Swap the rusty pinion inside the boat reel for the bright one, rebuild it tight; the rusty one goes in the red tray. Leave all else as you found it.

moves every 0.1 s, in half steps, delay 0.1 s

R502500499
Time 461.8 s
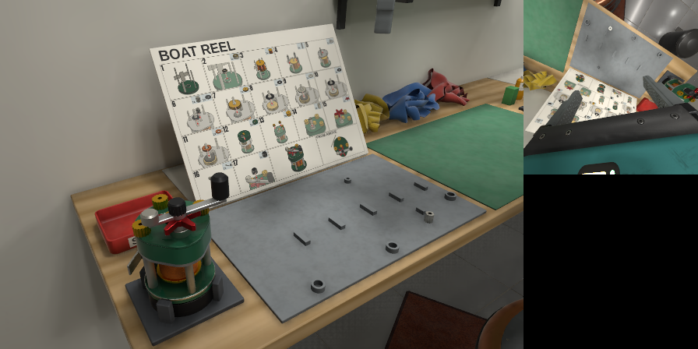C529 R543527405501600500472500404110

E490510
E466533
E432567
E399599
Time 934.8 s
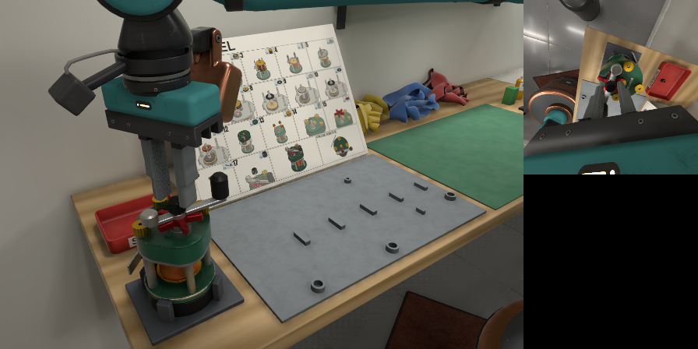C529 R474563345500600499407500537024

R502500502500356500500
R502500502500356500500
R503500503500356500500
R504500502499356502500
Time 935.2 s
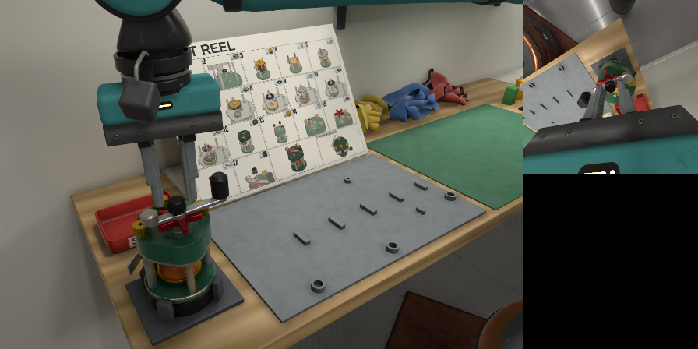C529 R475563345501600500409501458024

R503500502499356502500
R504502502499356501500
R503502501500356500500
R503502501500356500500
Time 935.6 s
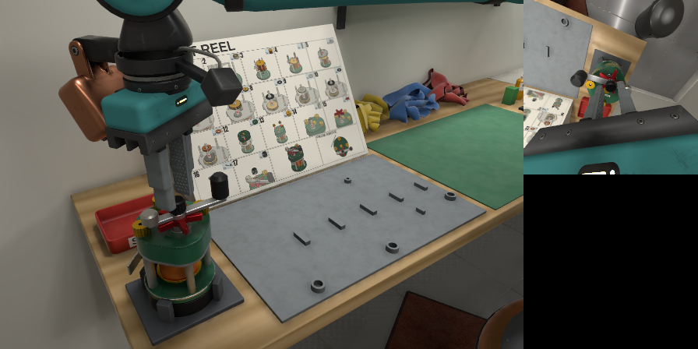C529 R475563345501600500468500405024

R502500502500356500500
R504498502500356500500
R504498501500356500500
R503498499498356499500
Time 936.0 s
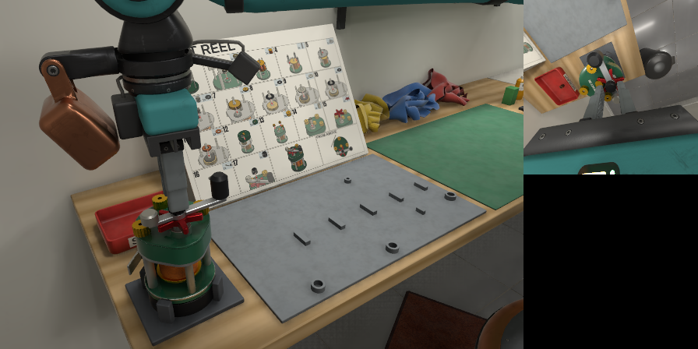C529 R475563346500600501548501412024

R503500500498356499500
R503500500500354500500
R504500503500354500500
R503498503500356500500
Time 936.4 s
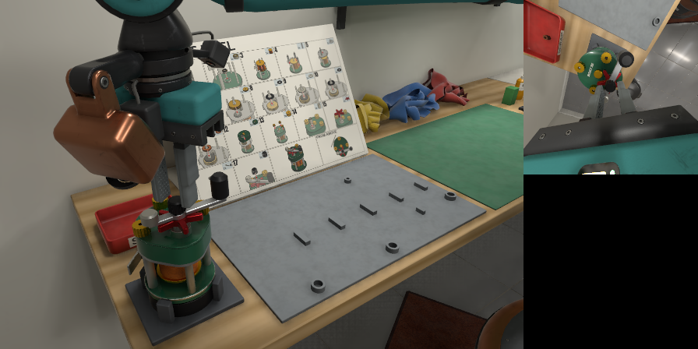C529 R475563346500600501597500475024

R502498504500356500500
R502500502500356500500
R502500501500356500500
R502504501500372500500
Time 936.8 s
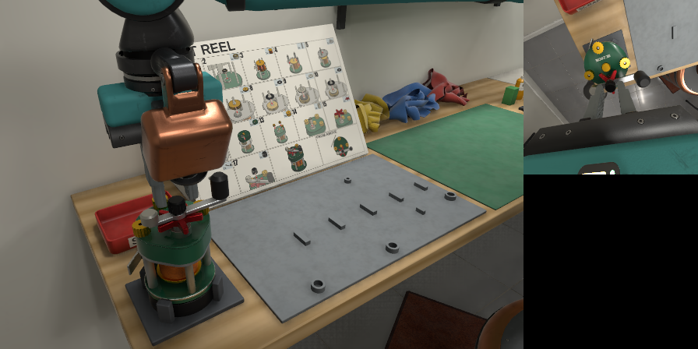C529 R475563346499600500578500562024

R500510503500400500500
R501512502500436500500
R501510502500466500500
hold
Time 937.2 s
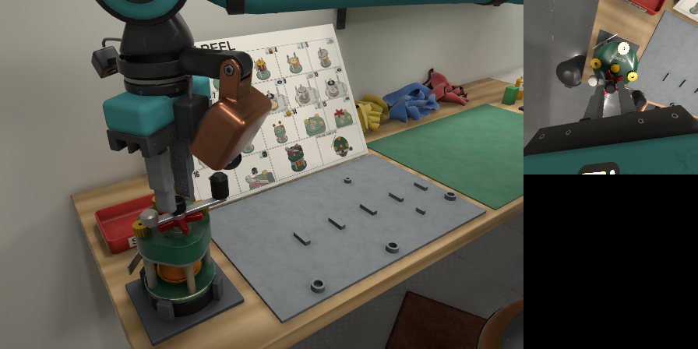C529 R474564346499600500537500593024

hold
hold
hold
R503500501500500500490
hold
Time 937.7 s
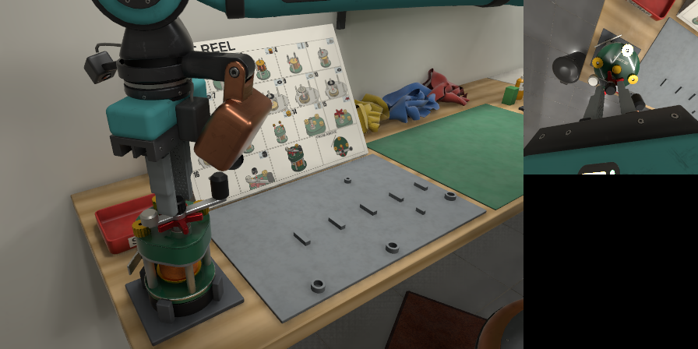C529 R474565346499600500531500595024

hold
hold
R503500501500508500495
R503500501500546500500
R504500501500588500500
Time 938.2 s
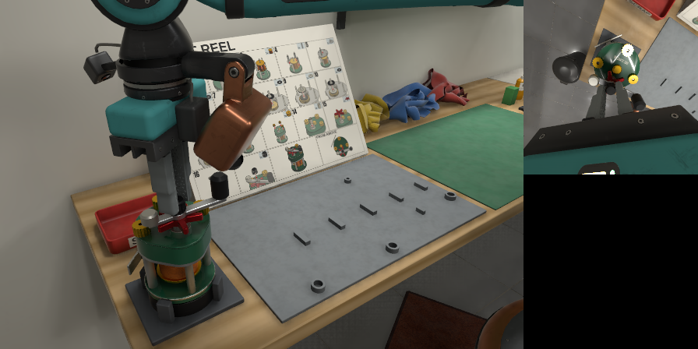C529 R474565346499600500532500595019

R504500500500620500500
R504500500500634500500
R503500500500638500500
R503500500500640500500
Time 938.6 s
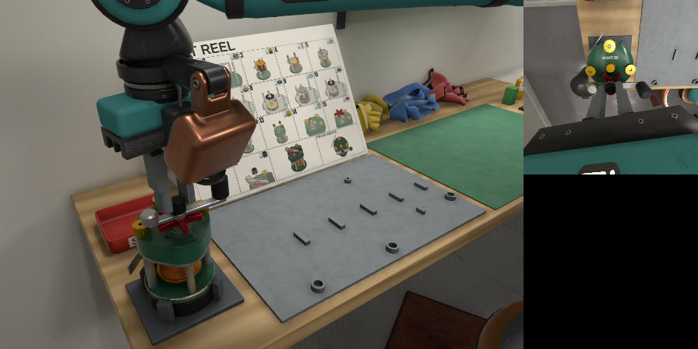C529 R474565346499600501578500562019

R503500499500640500500
R502500499500640500500
R502500500498642502500
R502500500498642502500
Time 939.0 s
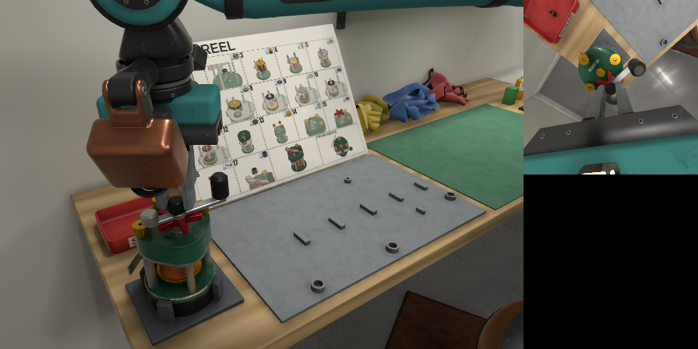C529 R475565346501600501598500478019

R503498501499642503500
R503498501501640502500
R501498501501640501500
R502498501502640501500
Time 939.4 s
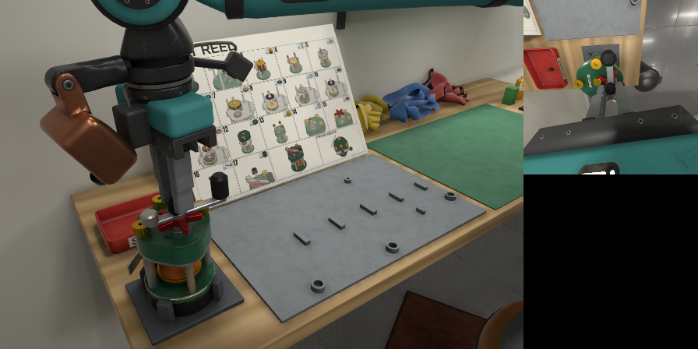C529 R475565346501600500560500420019

R502498501499640502500
R500498500500642502500
R500498500500642502500
R500498502500642500500
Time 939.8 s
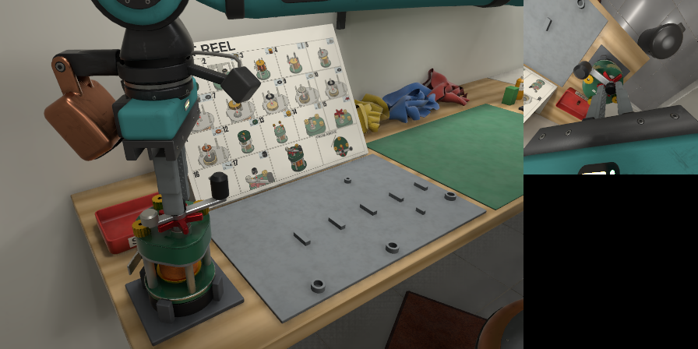C529 R475565345501600500485500401019

R501498502500640500500
R501498502501640502500
R501498501501640501500
R502498501502640501500
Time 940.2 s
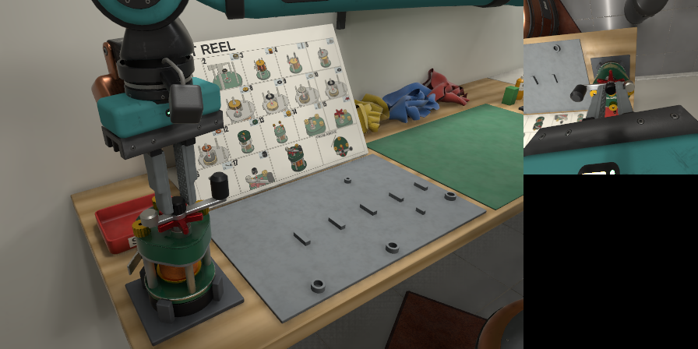C529 R475565345501600499419500442019

R502498501500642500500
R504498501500642500500
R502498502500642500500
R502498502500634500500
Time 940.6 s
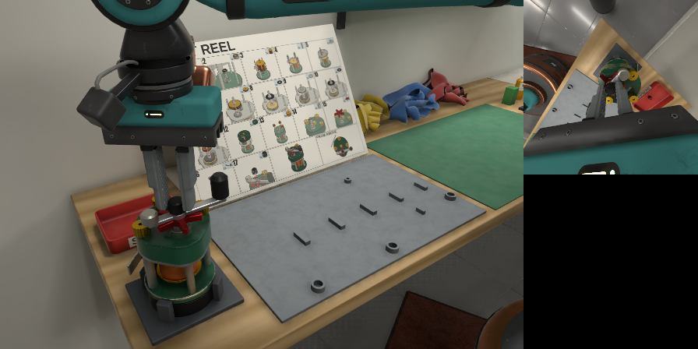C529 R474565345500600499402500518019

R503498501500596500500
hold
R503498500500520500500
hold
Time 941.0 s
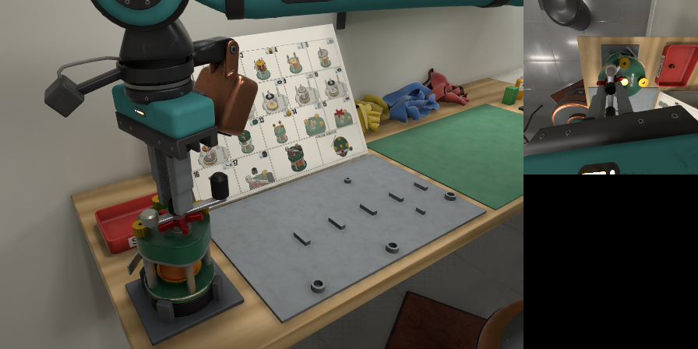C529 R474565345500600499429500571019

hold
hold
R503498500500500500515
R503498500500500500506
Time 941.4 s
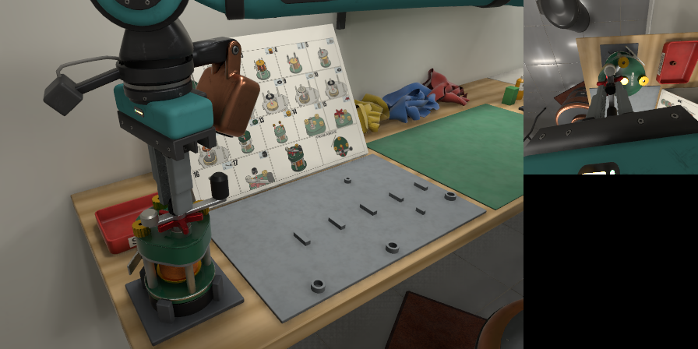C529 R474565345500600499431500572023

hold
hold
hold
R503500503
hold
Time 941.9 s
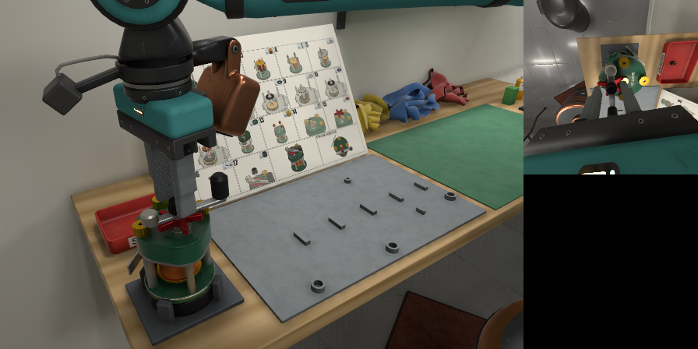C529 R474565345500600500431500572034

hold
R501496501500492500500
R501490501500476500500
R501488501500446500500
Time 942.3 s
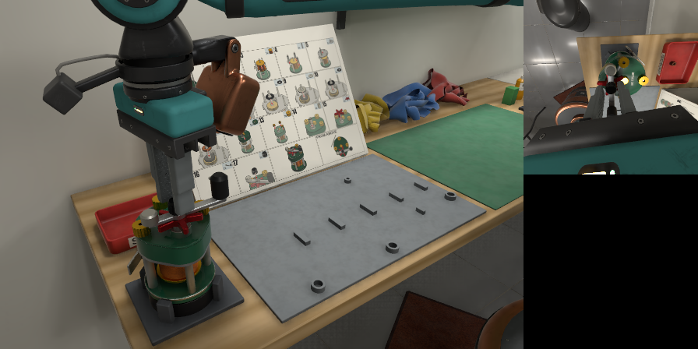C529 R474564345500600500428500569025

R504492501500410500500
R504496502500380500500
R504500502500364500500
R503500501500358500500
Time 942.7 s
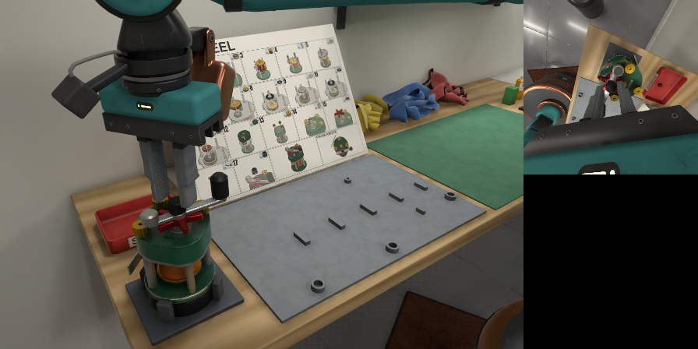C529 R474563345500600500404500528025

R502500502500356500500
R502500500500356500500
R504500501500356500500
R504500502499356502500
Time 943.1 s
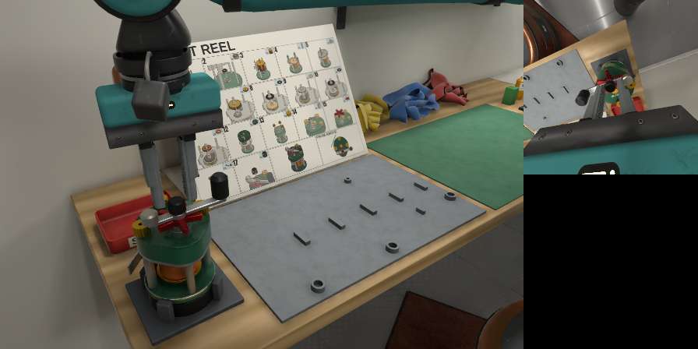C529 R475563345501600500420501441025

R503500502499356502500
R503500503499356501500
R503500501500356500500
R503500501500356500500
